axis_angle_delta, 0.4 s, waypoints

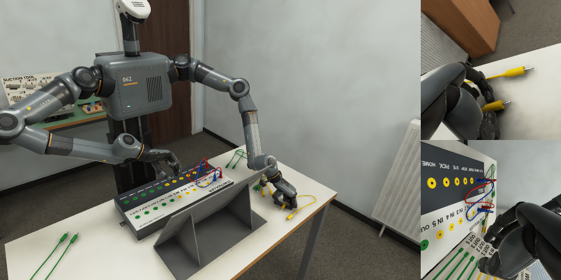R 383 -31 174, 70 25 -67, -34 94 0, 24, tips 17 26 123, 25 67 125, 6 67 125, -13 40 66. L 669 345 -2, 0 0 -100, -85 -53 0, 3, tips 17 -32 106, 25 -58 108, 6 -44 66, -13 -42 58. Base. Camera 1104 -448 763, -68 57 -46, 63 77 2

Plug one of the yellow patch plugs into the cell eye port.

right position: 0.0 0.0 0.0; gripper: 2.4; thumb: 0.0 -0.1 0.0; index: 0.0 0.1 0.0; middle: 0.0 0.0 0.0; ring: 0.0 0.0 0.0
left position: 0.0 0.0 -0.1; gripper: 1.5; thumb: 0.1 0.8 0.2; index: 0.1 -1.0 0.1; middle: 0.0 0.0 0.8; ring: 0.0 0.1 0.7
base: 0.0 0.0 0.0
